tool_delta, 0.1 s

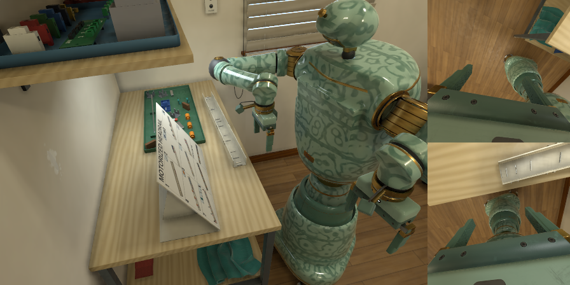R 147 594 776, 1 100 -2, -23 2 97, 110. L 329 541 356, 0 100 0, -37 0 93, 110. Base. Camera 735, -4 61 79, 100 6 0

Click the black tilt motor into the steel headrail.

R500502499498501499500 L500500500 B500500500
